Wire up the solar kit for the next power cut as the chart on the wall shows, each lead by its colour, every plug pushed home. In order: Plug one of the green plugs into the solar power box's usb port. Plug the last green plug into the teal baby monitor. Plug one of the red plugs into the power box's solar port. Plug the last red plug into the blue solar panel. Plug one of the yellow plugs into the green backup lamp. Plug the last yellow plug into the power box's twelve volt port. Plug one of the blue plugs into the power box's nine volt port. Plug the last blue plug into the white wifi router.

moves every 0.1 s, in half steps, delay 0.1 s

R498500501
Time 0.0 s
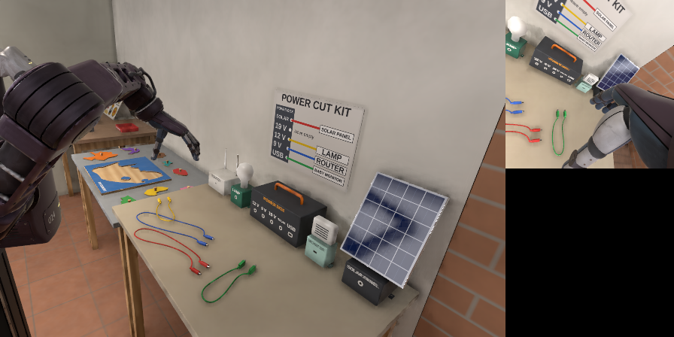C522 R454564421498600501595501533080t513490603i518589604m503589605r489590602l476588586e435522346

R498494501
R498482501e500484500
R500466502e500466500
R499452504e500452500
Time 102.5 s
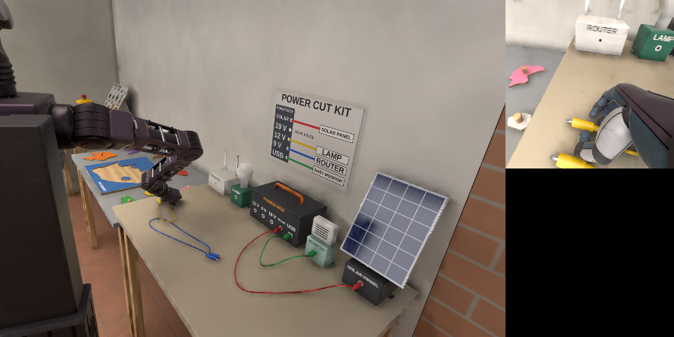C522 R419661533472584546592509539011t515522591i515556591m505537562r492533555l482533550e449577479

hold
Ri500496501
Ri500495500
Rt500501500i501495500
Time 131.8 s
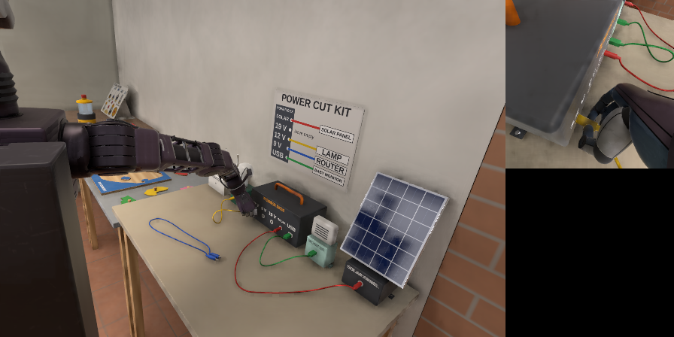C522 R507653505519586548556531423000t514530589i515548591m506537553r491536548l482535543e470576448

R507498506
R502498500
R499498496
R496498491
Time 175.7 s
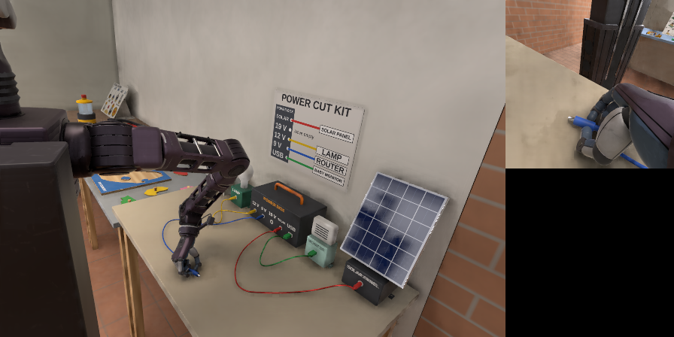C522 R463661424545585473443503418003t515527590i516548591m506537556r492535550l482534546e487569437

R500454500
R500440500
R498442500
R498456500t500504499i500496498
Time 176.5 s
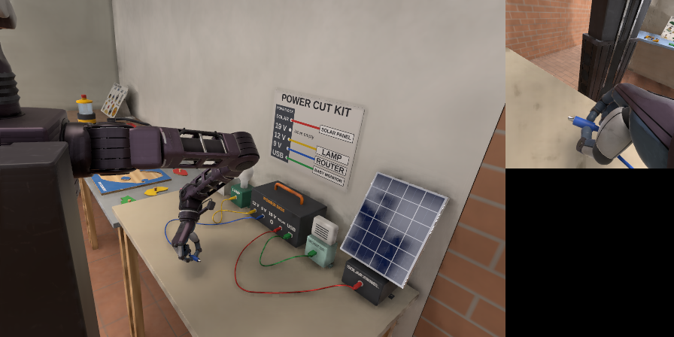C522 R463648424545585473443503418002t515527591i515547592m506537555r492536549l482534545e493562432

Rm500500501r500500501
B502501500
B509503500
B520507499
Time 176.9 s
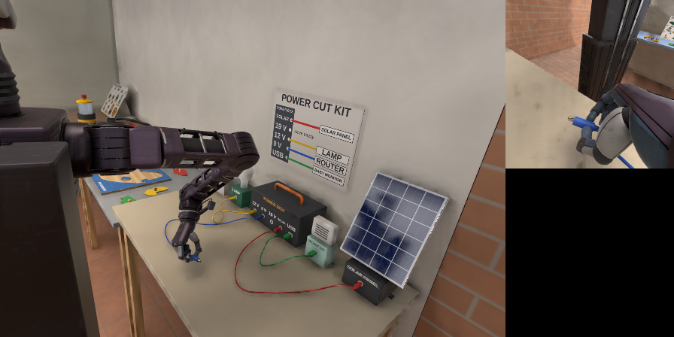C522 R463648425545585473443503418002t514527591i515547592m506537556r492535550l482534545e493562432

B531511499
B540515499
B548517499
B554519498
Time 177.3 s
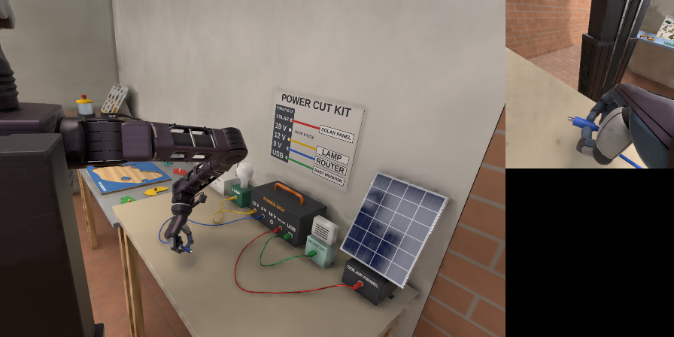C522 R453648436545585472443503418003t514527591i515547592m506537556r492535550l482534545e485562442

B559521498
B562523498
B564523499
B562522499
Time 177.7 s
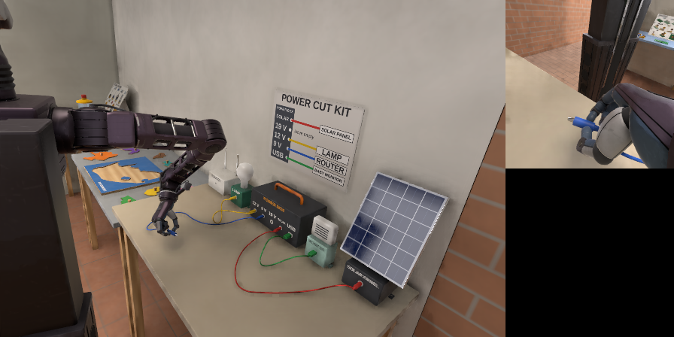C522 R437648457544585472442503418003t514527591i515547592m506537556r492535550l482534545e469562461

B560522498
B556520498
B549518499
B541515499
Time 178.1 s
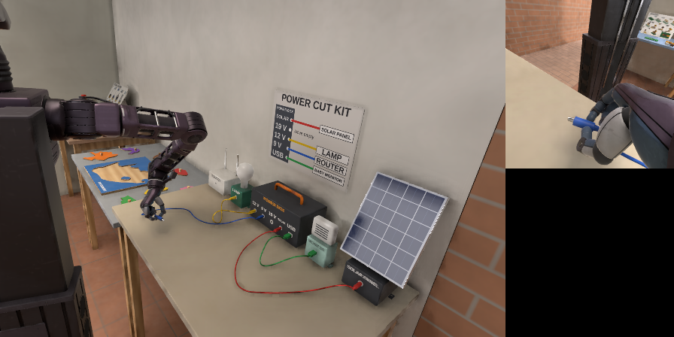C522 R420648478544585472442503418002t514527591i515547592m506537556r492535550l482534545e452562482

B533512499
B523508499
B512504500
hold
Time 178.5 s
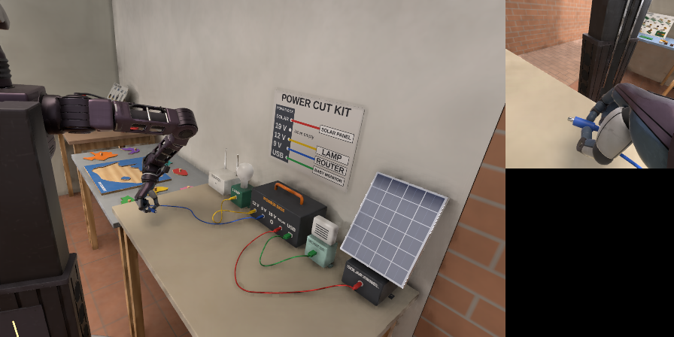C522 R412648488544585472442503419002t514527591i515547592m506537556r492535550l482534545e442562494

hold
hold
hold
hold
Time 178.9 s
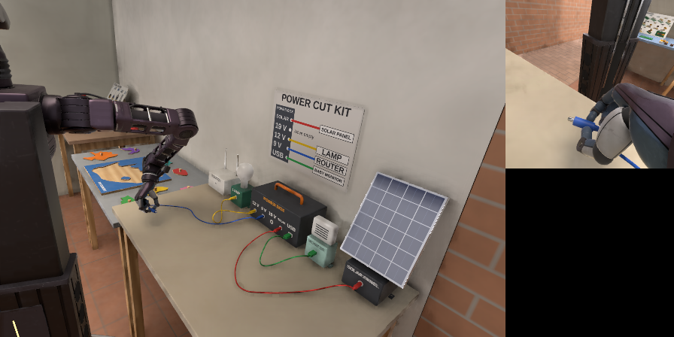C522 R412648488544585472442503419002t514527591i515547592m506537556r492535550l482534545e442562495

R502498509504498499500
R510494517508494500500
R518492529515490499500
R523490540519486498500
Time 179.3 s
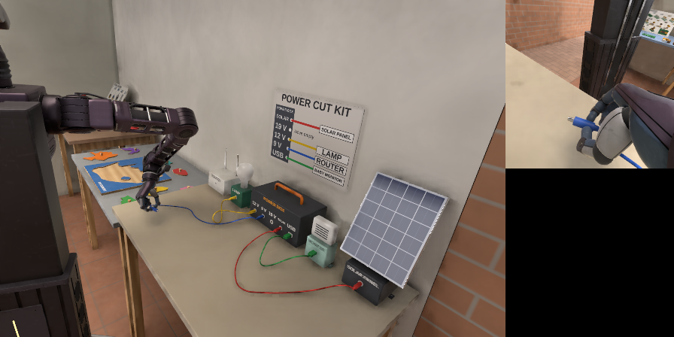C522 R413647490545586476444506417002t514527591i515547592m506537556r492535550l482534545e442562494

R532488555525482498500
R540486567531478497500t502504499
R547486579535472498500i501497498
R551486588538466497500i501496497
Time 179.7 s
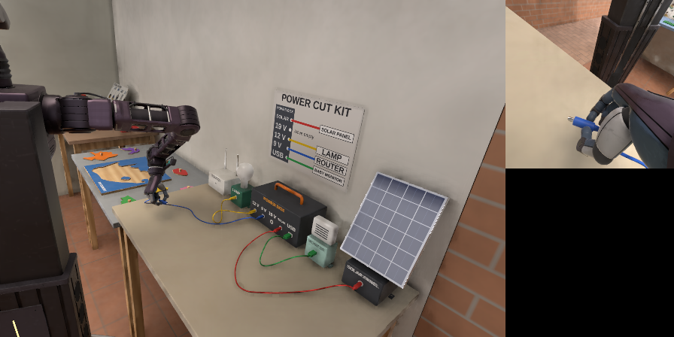C522 R420645503547588498455522413002t515527591i515547592m506537556r492535550l482534545e445559492

R556490593534458496500t500504498i501495497m500500499r500500499
R559494598528452494500t500505497m500500498r500500498l500501499
R557500596518448492500t500506497i501495497
R554506595511444490500t501507497i501494497m500500498r500501498l500501499
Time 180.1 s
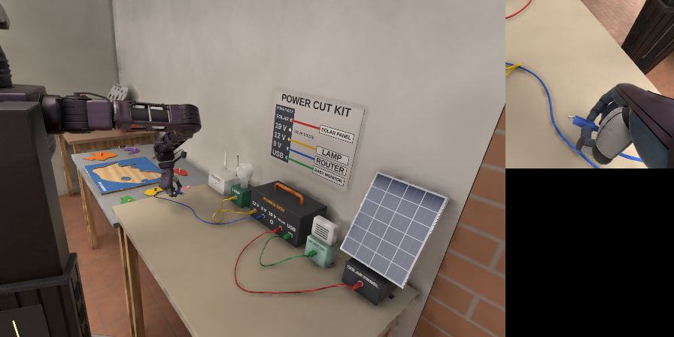C522 R431643522545585529480541411002t515527590i516547591m506537555r492535549l482534544e446557490

R547514587503442488500
R545516580497440485500
R542518574493442484500l500500499e469510542
R543516572492444484500
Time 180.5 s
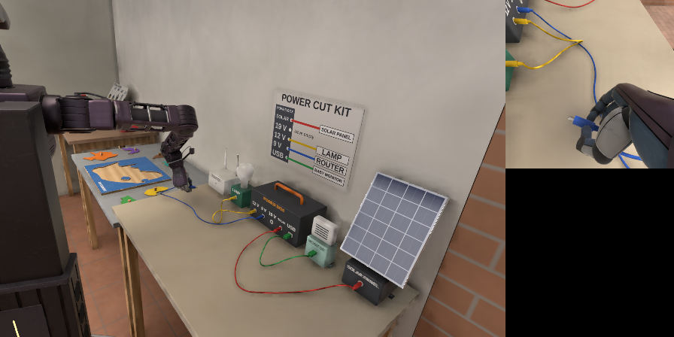C522 R441646539537581545518541411002t515528590i516547591m506537553r492536547l481535543e442559495

R538514566491448486500
R536514558493454488500
R537518552494466490500
R540520549497476493500
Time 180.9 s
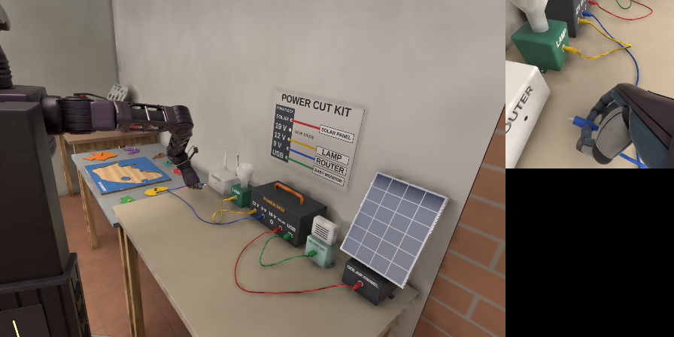C522 R448649551528581551549534420002t515528590i516547591m506537553r492536547l481535543e437561502

R536518539499486496500
R528514529
R515508514
Rt500505498m500501499
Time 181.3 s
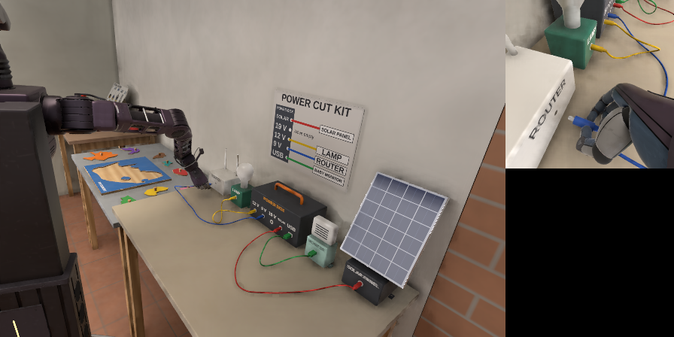C522 R455653559526581553557531424002t515528590i516547591m506537553r492536547l481535543e432565506

R500500498t500503499i500497499
Rm500500501r500499501l501500501
Rm500499502r500499502l501499502
R502498500498498500500m500499503
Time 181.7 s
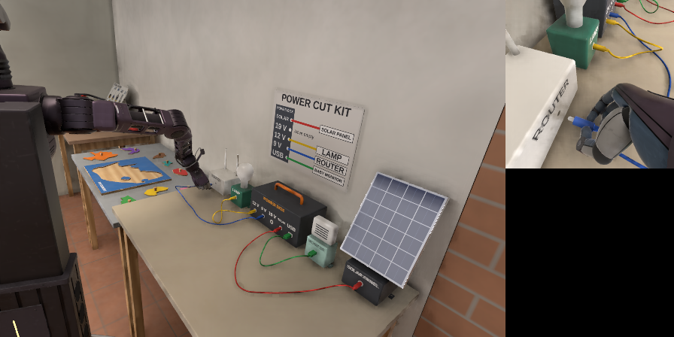C522 R456653559525581553557532424002t515527591i515547592m506538553r492536548l482535543e431566506

R510496502497496503500
R515496506497494505500
R517496506497496503500
R513498507
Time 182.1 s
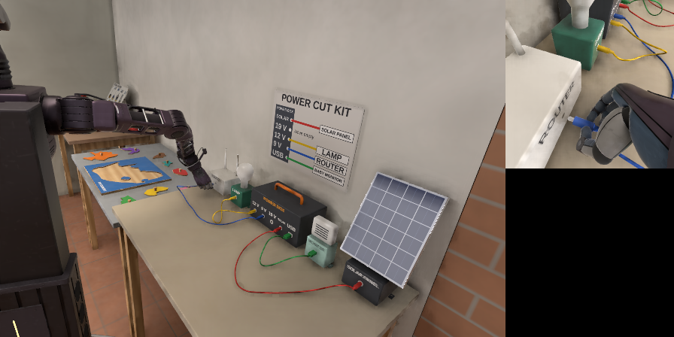C522 R458653560522583552558531425002t515527591i515547592m506537556r492535549l482534544e431566506

R508498508
R505498505
R503498503
R502498500i501496498l500500501
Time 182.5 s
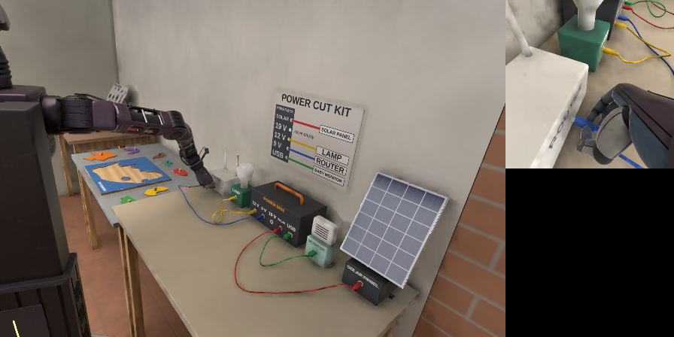C522 R459653561522583552558531425002t514527590i515547592m506537556r492535549l482534544e430568507

Rt501504498
Rt502505498i501495497m500500499r500500499l500501499
Rt502508497i502493496
Rt503515492i503486491l500500499
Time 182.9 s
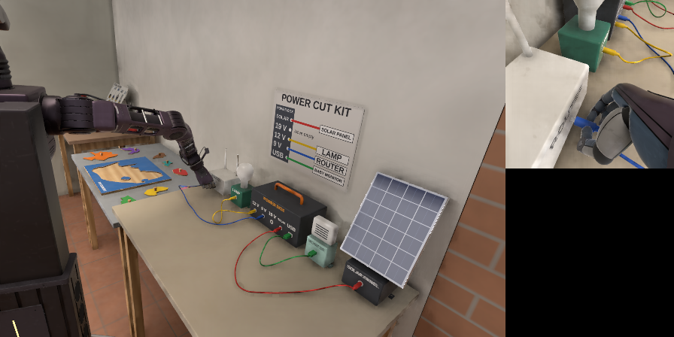C522 R460653562522583552559531425002t514527590i516547591m506537555r492535549l482534544e430568507

Rt504522487i505480485
R502500500t504522485i504479483m500501499r500501499
R502500500t504523485l500501499
Rm500501498
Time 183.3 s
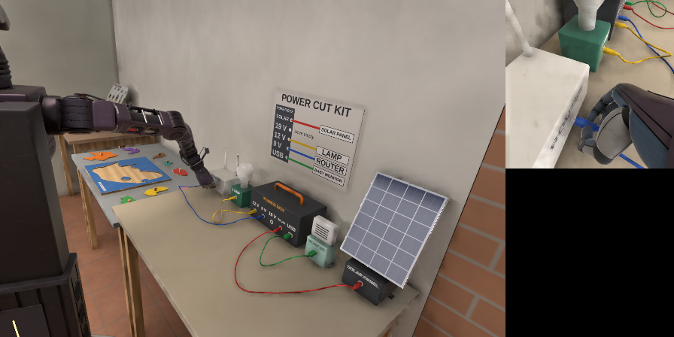C522 R460653562522583552559531425001t514528590i515547592m506538554r492536548l482534544e430568507

R501498502
hold
hold
R505498505
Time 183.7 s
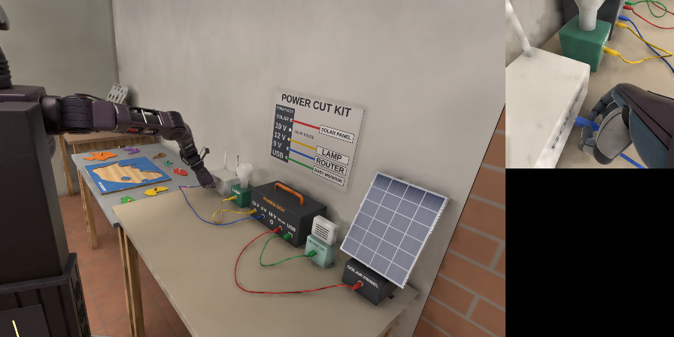C522 R460653562522583552558531425001t514529590i515547592m506538553r492536547l482535543e429568507

R508498510
R511498515
R510496517
hold
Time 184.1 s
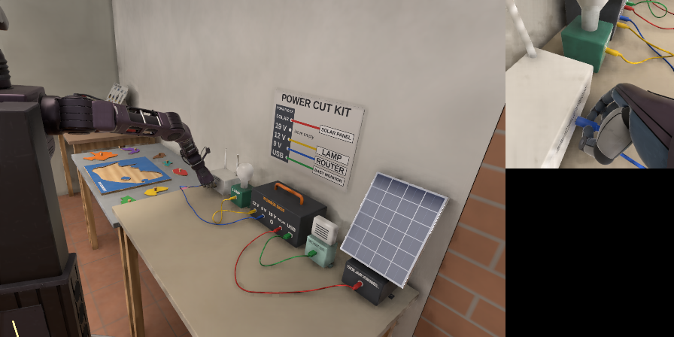C522 R461653563522583551558531425001t513529590i515547592m506538553r492536547l482535543e428569508

hold
R503498505t506521487
R500500498
R497500493
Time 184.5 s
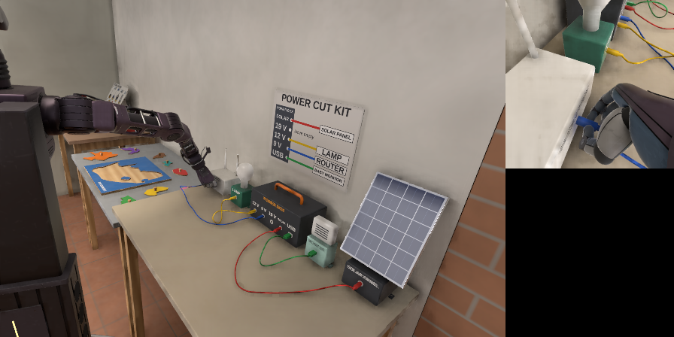C522 R461653563522583551558531425001t513530590i515548592m506538553r492536547l482535543e427570508

R494500490
R494500492
hold
hold
